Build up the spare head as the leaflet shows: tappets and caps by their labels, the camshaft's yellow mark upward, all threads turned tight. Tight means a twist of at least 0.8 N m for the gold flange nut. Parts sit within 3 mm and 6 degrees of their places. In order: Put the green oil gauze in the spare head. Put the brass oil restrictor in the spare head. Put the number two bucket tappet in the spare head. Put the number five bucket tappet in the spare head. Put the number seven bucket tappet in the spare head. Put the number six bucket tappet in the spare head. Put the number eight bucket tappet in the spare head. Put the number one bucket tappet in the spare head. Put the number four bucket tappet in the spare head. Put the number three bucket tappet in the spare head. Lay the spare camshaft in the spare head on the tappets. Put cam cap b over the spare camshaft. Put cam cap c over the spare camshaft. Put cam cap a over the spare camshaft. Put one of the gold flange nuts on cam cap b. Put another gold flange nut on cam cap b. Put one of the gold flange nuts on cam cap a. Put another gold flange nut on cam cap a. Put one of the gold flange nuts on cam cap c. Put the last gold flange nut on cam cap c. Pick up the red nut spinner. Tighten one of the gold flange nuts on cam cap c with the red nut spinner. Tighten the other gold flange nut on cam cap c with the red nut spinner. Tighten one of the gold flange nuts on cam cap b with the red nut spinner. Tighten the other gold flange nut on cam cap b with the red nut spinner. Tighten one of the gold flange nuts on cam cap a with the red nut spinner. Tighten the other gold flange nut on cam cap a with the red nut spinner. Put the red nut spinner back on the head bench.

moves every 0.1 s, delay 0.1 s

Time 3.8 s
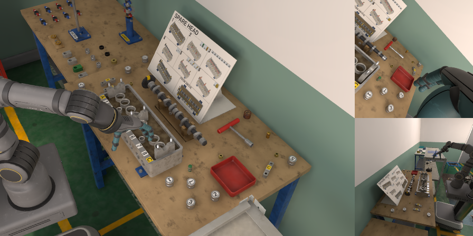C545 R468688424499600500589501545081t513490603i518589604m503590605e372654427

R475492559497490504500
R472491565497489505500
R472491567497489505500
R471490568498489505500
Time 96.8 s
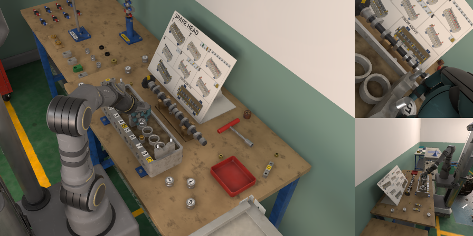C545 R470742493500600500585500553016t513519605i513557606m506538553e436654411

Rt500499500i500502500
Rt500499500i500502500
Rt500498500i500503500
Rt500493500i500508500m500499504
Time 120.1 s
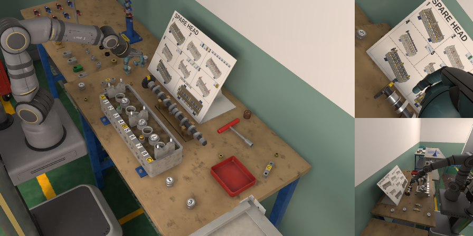C545 R458728555500600498580502559043t512501604i513576605m505537562e383653494

R481516566502502500500
R481520567502503499500
R482527567502503499500
R482534565501503499500
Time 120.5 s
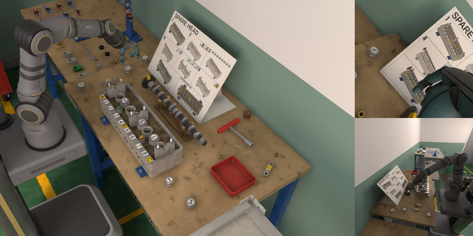C545 R453733574499600499582502558043t512501604i513576605m505537562e397655495

R484543558501503499500
R486550549501503499500e531532547
R490551535
R494545521500502499500
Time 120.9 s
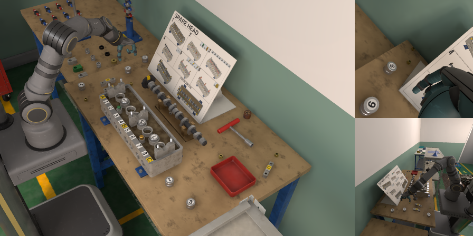C545 R447747595499600499584501555043t512501604i513576605m505537562e413666511

R498532509
R500518502
hold
hold
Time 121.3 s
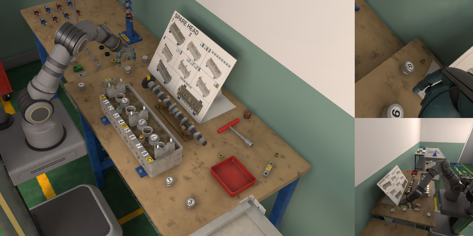C545 R446757599500600499584501554043t512501604i513576605m505537562e415670515

hold
R500500499
hold
Rt500502500i500499500
R501506500t500507500i500493500
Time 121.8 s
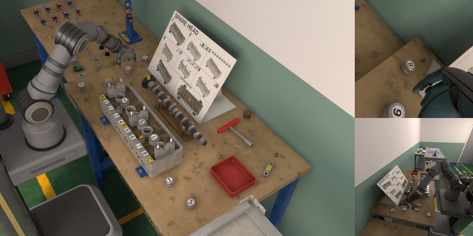C545 R446757599500600499584501554043t512501604i513576605m505537562e415670516

R501514500501500500500t500513500i500488500
R501520500t501504500i500496500
R500522499t500505500i500496500
R500516499t500500501i500498500
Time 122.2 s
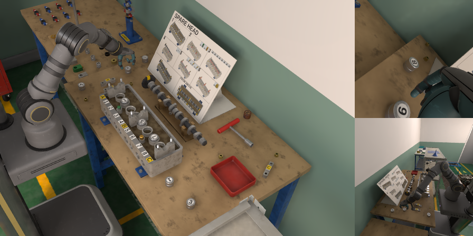C545 R447761599500600500584500554030t513510604i513568605m505537562e415671517

R500510499t500503500i500495500
Rt500504500
hold
Rt500504499i500495499
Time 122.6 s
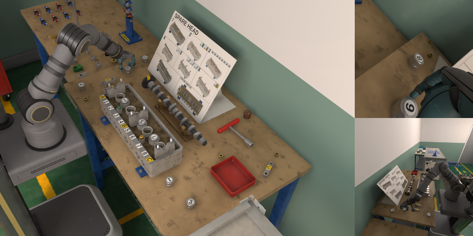C545 R446765599500600500584500554025t513513605i513564605m505537562e416673519

Rt500499500i500499500
Rt500500501i500499500
Rt500505500i500496500
R501499499t500512500
Rt500509500i500495500
Rt500502500i500496500
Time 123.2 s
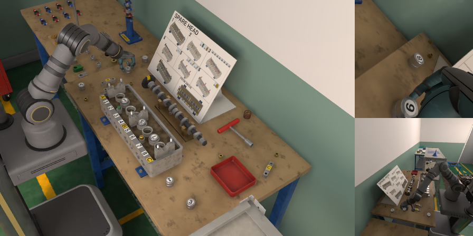C545 R446765599500600500584500554016t513520605i513560605m505537562e416673518

Rt500501499i500496499
Rt501505498i501492498m500500498
Rt501509498i501491498m500500497
hold
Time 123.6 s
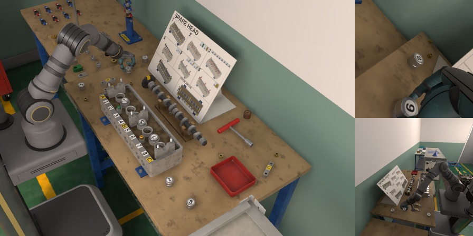C545 R446765599500600500584500554016t513519605i513558605m505537562e416673518

Rt501510498m500500497
Ri501491498
Rm500500497
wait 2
Rm500500498
hold
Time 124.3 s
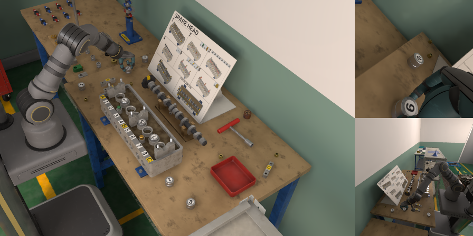C545 R446765599500600500584500554015t513520604i513558605m505537555e416673518

hold
Rt500511497i501489497m500500498
Rt501515496i502485496m500501498
R500499499t501516496
R500497499i502484496
R500490499t501516496
R501481497
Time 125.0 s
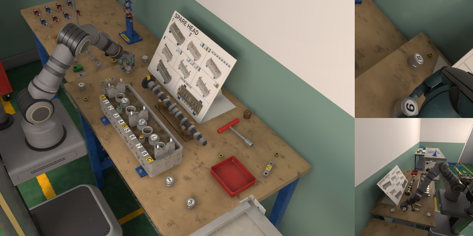C545 R446764599500600500584500554015t513521604i513557605m505538553e416672518

R504468488
R507458477
R511453463
R514453452
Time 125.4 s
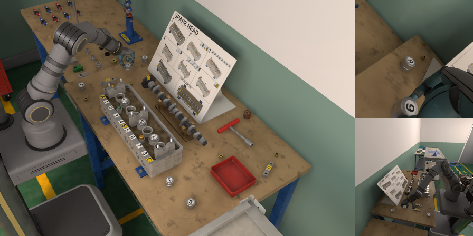C545 R447755595500600500584500554015t513521604i513557605m505538553e412666511

R515456445
R517458441
R517461438
R518464436
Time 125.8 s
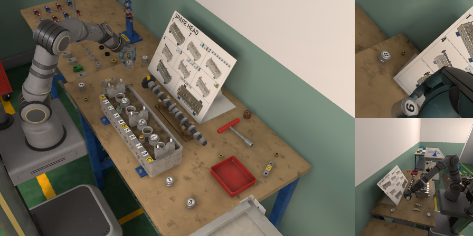C545 R452741578500600501584500554015t512521604i513557605m505538553e399656497

R518468436
R518471438
R519472438
R519471437
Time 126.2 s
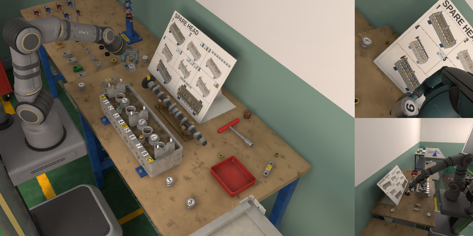C545 R456732560500600500584500554015t512521604i513557605m505538553e384653494

R519471435
R519473433
R519477432
R520480431
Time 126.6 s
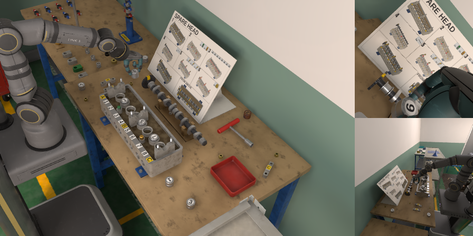C545 R461724540500600500584500554015t512521604i513557605m505538553e373654493

R520483429
R520487429
R520493428
R520500428
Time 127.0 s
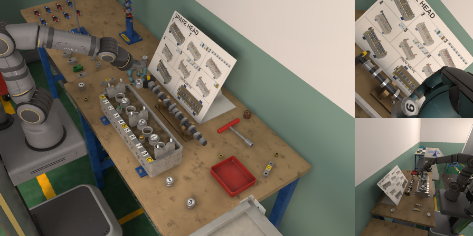C545 R467718518500600501584500554015t512521604i513557605m505538553e371654490

R520510431
R519521434
R516536445
R512547457
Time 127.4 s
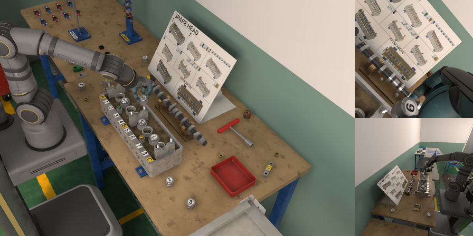C545 R472720496500600501584500554015t512521604i513557605m505538553e377653488

R507549473
R504543486
R501530494
hold
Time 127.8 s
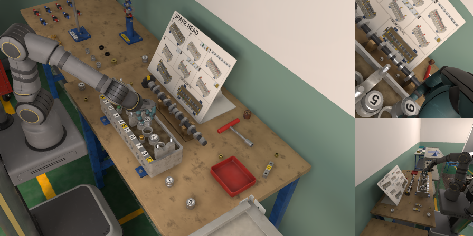C545 R475734485500600501584500554015t512521604i513557605m505538553e387653486

hold
hold
hold
R501502501
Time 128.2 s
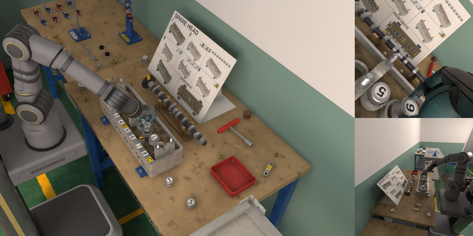C545 R475738485500600500584500554015t512521604i513557605m505538553e388653486

R500505502
R500508501
R500508501
R500509500
